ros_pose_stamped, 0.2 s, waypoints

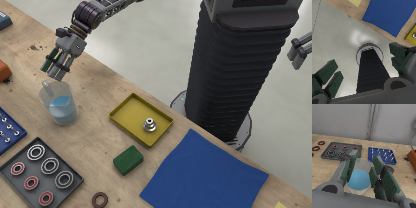R 292 -770 227, 63 -61 -48, -75 -65 -16, 40. L 507 -27 417, 0 0 -100, 0 -100 0, 112. Camera 931 -480 879, -58 6 -81, 10 99 0
right_pose: {position: {x: 0.2915, y: -0.7698, z: 0.2265}, orientation: {x: 0.765, y: -0.395, z: 0.487, w: 0.145}}
right_gripper: {position: 0.0397}
left_pose: {position: {x: 0.5072, y: -0.0266, z: 0.4172}, orientation: {x: -1.000, y: 0.000, z: 0.001, w: 0.001}}
left_gripper: {position: 0.1120}

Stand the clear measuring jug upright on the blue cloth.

right_pose: {position: {x: 0.2697, y: -0.7765, z: 0.2325}, orientation: {x: 0.759, y: -0.390, z: 0.493, w: 0.171}}
left_pose: {position: {x: 0.5073, y: -0.0264, z: 0.4168}, orientation: {x: -1.000, y: 0.000, z: 0.000, w: 0.001}}
